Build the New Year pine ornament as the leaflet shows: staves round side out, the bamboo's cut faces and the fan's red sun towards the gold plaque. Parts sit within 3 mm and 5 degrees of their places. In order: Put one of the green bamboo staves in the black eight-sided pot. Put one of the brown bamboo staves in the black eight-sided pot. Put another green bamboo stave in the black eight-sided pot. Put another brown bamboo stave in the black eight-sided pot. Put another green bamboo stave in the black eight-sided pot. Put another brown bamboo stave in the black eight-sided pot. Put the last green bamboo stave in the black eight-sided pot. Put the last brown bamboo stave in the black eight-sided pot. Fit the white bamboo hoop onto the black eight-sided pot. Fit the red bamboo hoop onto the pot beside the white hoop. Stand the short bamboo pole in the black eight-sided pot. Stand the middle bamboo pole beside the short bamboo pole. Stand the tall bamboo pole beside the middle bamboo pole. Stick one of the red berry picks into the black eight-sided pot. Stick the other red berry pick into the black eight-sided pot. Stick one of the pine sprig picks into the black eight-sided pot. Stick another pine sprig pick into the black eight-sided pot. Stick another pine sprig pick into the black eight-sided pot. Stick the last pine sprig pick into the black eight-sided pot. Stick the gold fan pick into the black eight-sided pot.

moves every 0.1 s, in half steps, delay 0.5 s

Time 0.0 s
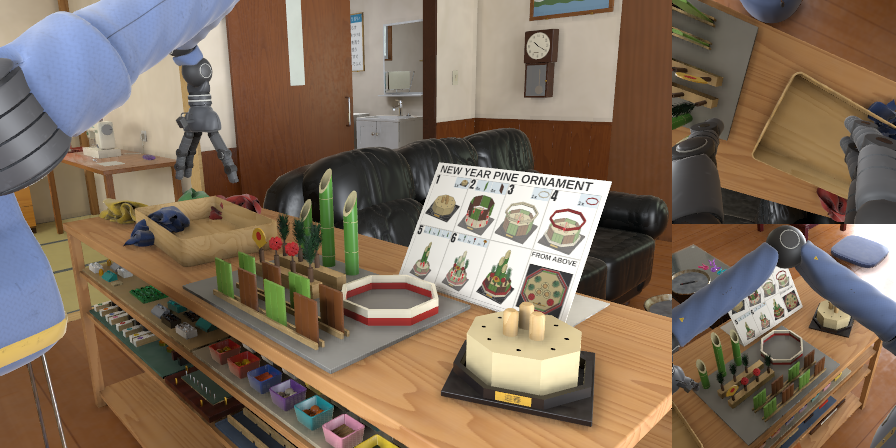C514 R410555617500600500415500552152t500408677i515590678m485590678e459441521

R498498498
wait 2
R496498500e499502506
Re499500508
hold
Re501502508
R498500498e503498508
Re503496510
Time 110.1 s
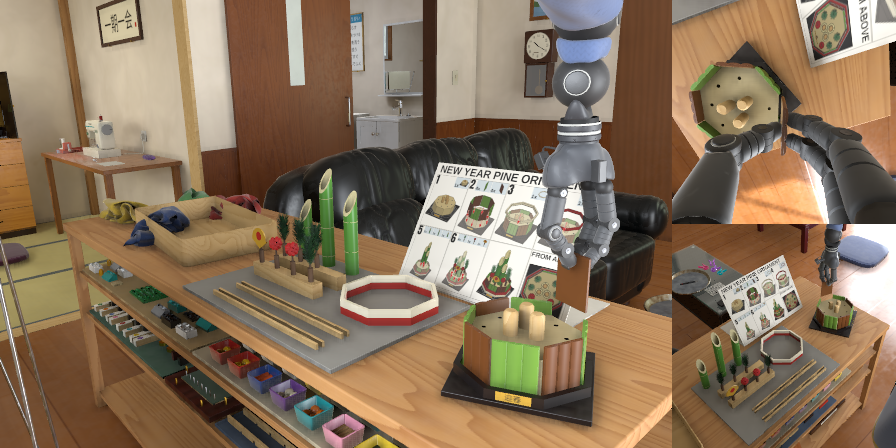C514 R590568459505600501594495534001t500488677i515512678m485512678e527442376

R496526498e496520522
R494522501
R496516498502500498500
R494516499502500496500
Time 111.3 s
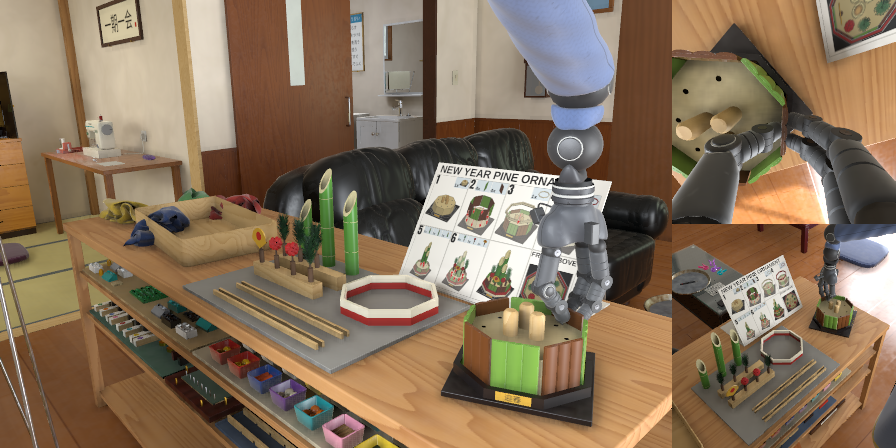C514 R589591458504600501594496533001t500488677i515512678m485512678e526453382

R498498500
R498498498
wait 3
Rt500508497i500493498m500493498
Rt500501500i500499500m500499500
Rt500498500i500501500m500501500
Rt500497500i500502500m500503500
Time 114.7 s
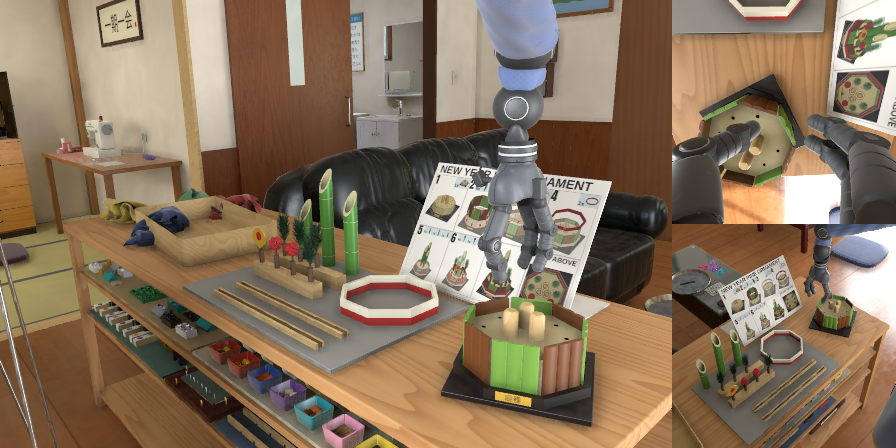C514 R570577476503600501578497562068t500453677i515543678m485544678e528445384

R409532586500456502500t500495500i500508499m500508499
R409532584498458500500t500496499
R416530578498460500500t500498500
R428526569500466500500t500499500m500501500e484518570
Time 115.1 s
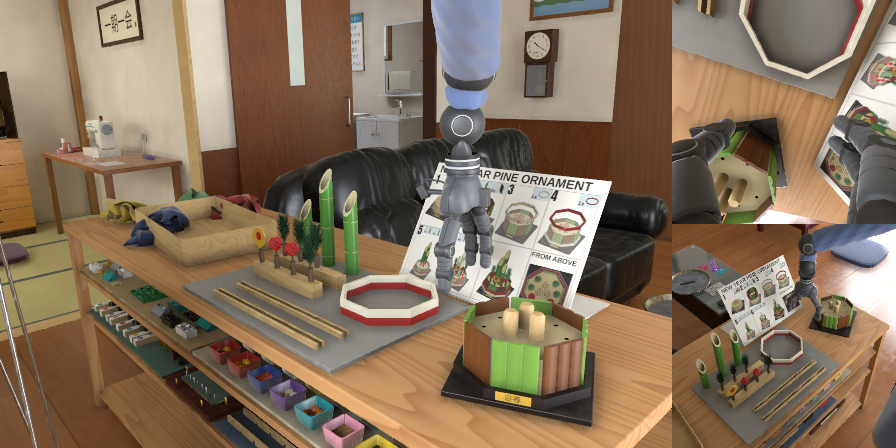C514 R551585494501600501554499584137t500419677i515579679m485579679e528449398

R444518551500474500500i500501500
R461510536500482500500t500501500
R478506520500490500500
R491500509
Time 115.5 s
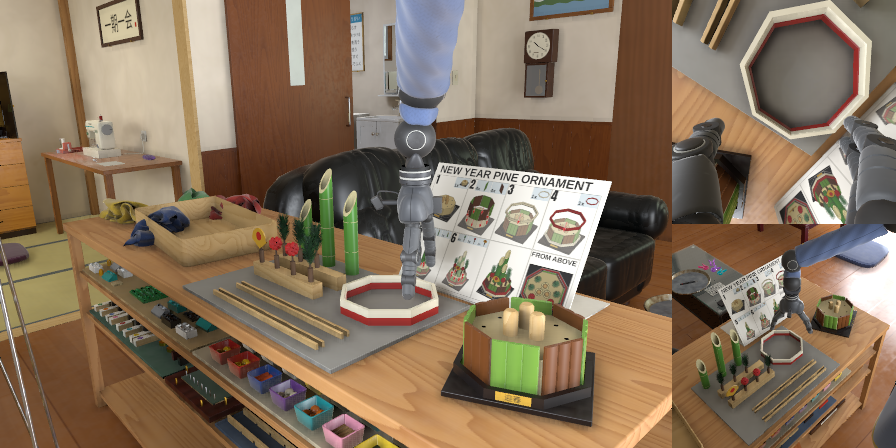C514 R532592512500600500525500597152t500408677i515590678m485590678e526454415

hold
hold
hold
Rt500495497i500504498m500505498
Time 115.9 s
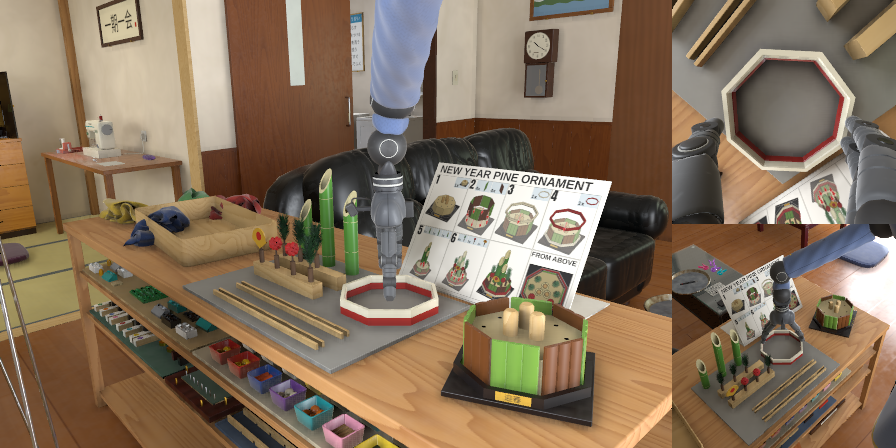C514 R522596522500600499507501600152t500408677i515591678m485591678e522457429

Rt500486492i500514493m500514493
Rt500478484i500522486m500523486
Rt500476482i500522485m500522485
Ri500517488m500517488
Rt500492493
hold
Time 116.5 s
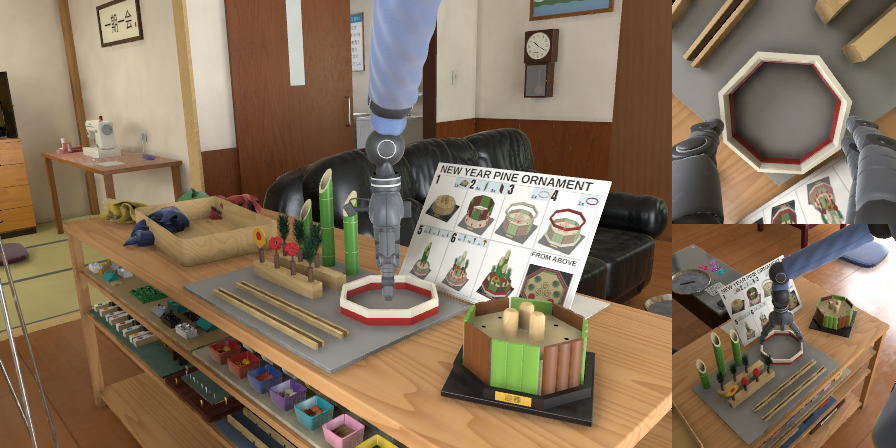C514 R522596523500600500507500600152t500406675i515592677m485592677e522457429

hold
R498512500t500503502i500500499
R498528500500498500500t500505504i500498501m500498501
R498540498t500503502i500497501m500497501
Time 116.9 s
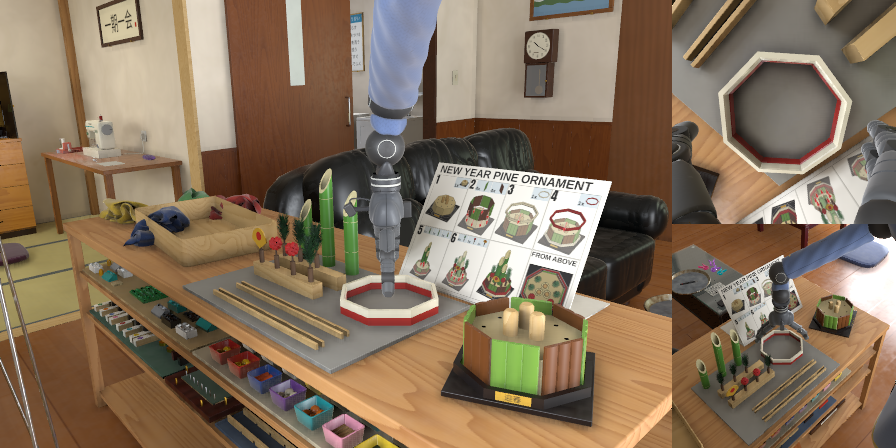C514 R522596523500600500507500600152t500383659i515614663m485614663e522457429

R498542498t500503502
R496534498t500499499
R496522500t500499500
R498510500
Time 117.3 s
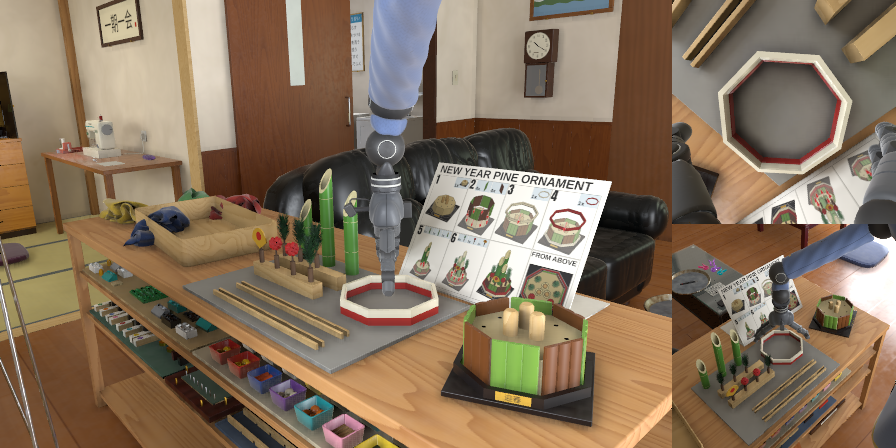C514 R522597523500600500507500600152t500381657i515619660m485619660e522457429

Re502498498
hold
Rt500506505i500495503m500495503
Rt500514511i500487509m500487509
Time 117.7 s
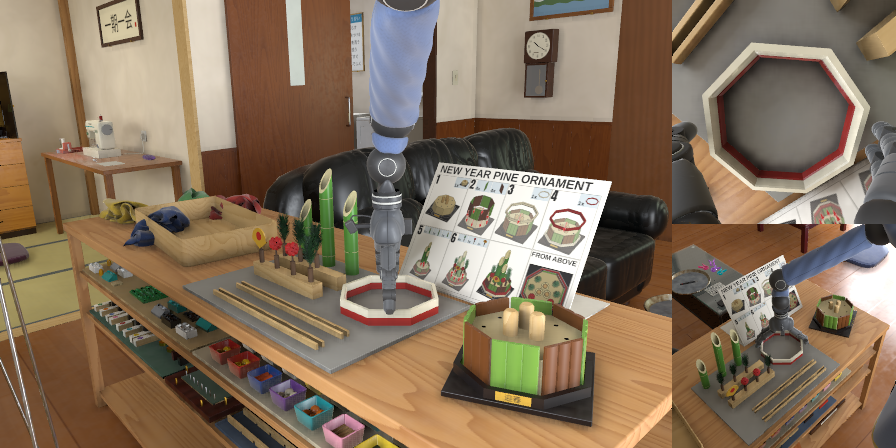C514 R522606523500600499506501600152t500385659i515615662m485615662e520463431

Rt500514511
Rt500513510i500489508m500489508
Rt500503501i500497501m500497501
Rt500507503i500494502m500494502
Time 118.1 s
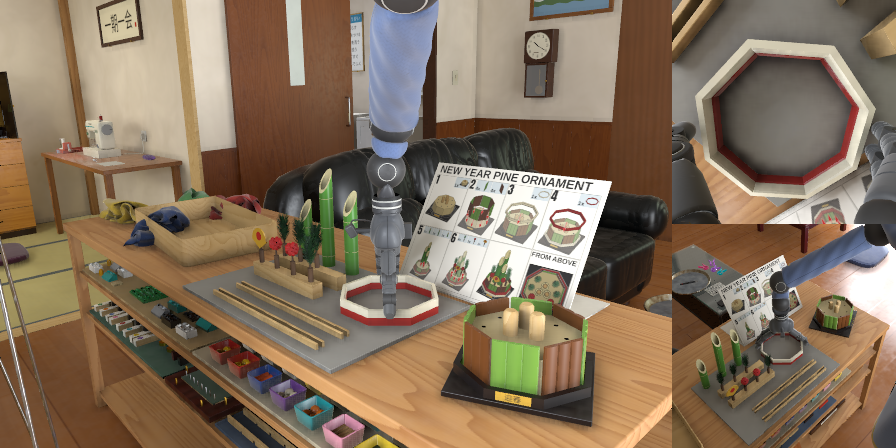C514 R522607523500600500507500600152t500383659i515615662m485615662e520463432

Rt500511505i500491504m500491504
Rt500512506i500490505
Rm500491505
hold
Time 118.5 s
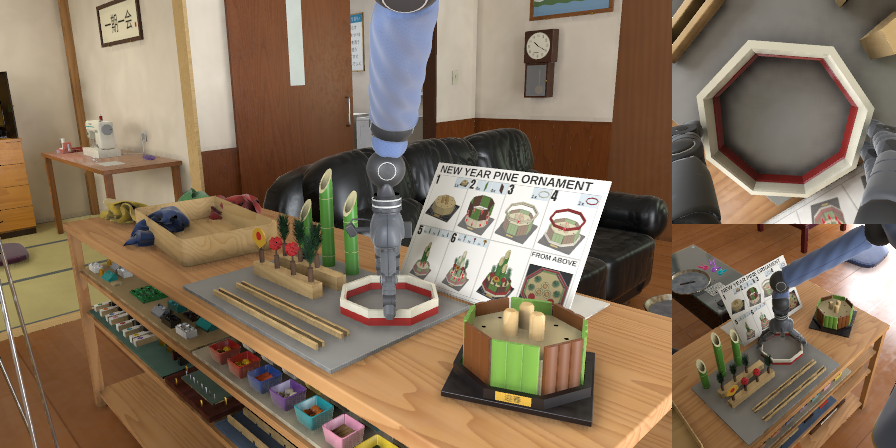C514 R522607523500600500507500600152t500391666i515609667m485609667e520463432

hold
R498474500
R498448500
R500416498
R503400490500498500500e521444468
R521400464500494502500e525436446
